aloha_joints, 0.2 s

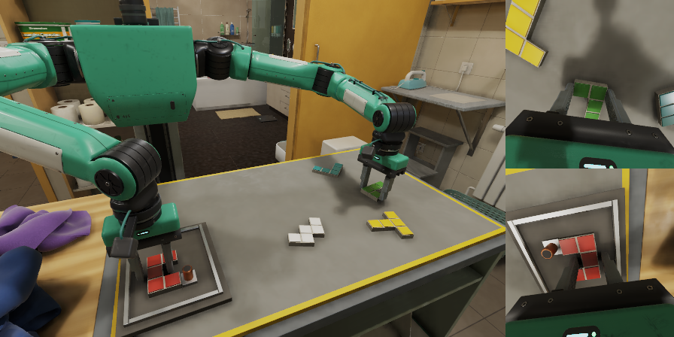R joints 92 12 -107 72 -83 75 -124, 672 -13 42, 0 0 -100, 5 -100 0, 40. L joints 61 70 -64 84 80 -87 -68, 579 567 32, 0 0 -100, -98 -18 0, 54. Torso joints 654. Camera 1032 49 427, -83 29 -48, 33 95 1
[1.059, 1.220, -1.118, 1.459, 1.400, -1.521, -1.183, 0.49, 1.613, 0.205, -1.863, 1.257, -1.442, 1.310, -2.158, 0.36, 0.654]

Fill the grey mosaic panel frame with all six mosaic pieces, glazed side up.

[1.081, 1.223, -1.106, 1.467, 1.405, -1.555, -1.181, 0.40, 1.640, 0.215, -1.850, 1.275, -1.428, 1.334, -2.152, 0.36, 0.654]
